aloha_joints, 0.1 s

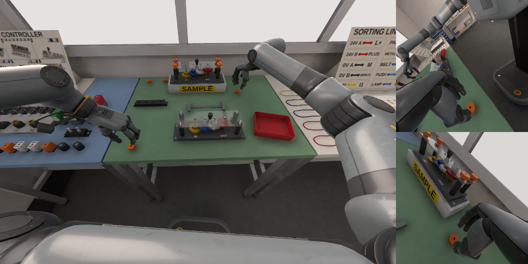R joints 75 44 -61 61 80 -57 3, 776 -177 858, 0 0 -100, 88 48 -1, 33, tips 17 22 123, 26 71 125, 6 72 124, -13 40 67. L joints 32 119 -34 131 148 -55 -72, 384 280 861, 1 0 -100, -8 100 0, 33, tips 17 -22 124, 26 -72 125, 6 -72 125, -13 -40 66. Torso joints 500. Base. Camera 126 4 1249, 62 4 -78, 6 -100 0
[0.563, 2.084, -0.601, 2.286, 2.589, -0.963, -1.251, 0.35, 0.017, -0.022, 0.124, 0.026, -0.072, 0.125, 0.006, -0.072, 0.125, -0.013, -0.040, 0.066, 1.301, 0.765, -1.058, 1.072, 1.402, -0.993, 0.046, 0.34, 0.017, 0.022, 0.123, 0.026, 0.071, 0.125, 0.006, 0.072, 0.124, -0.013, 0.040, 0.067, 0.500, 0.000, 0.000, 0.000]

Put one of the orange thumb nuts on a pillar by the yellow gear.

[0.558, 2.078, -0.604, 2.286, 2.581, -0.958, -1.251, 0.35, 0.017, -0.022, 0.124, 0.025, -0.072, 0.125, 0.006, -0.072, 0.125, -0.013, -0.041, 0.066, 1.301, 0.766, -1.059, 1.074, 1.400, -0.992, 0.049, 0.34, 0.017, 0.022, 0.123, 0.026, 0.071, 0.125, 0.006, 0.071, 0.124, -0.013, 0.040, 0.067, 0.500, 0.000, 0.000, 0.000]
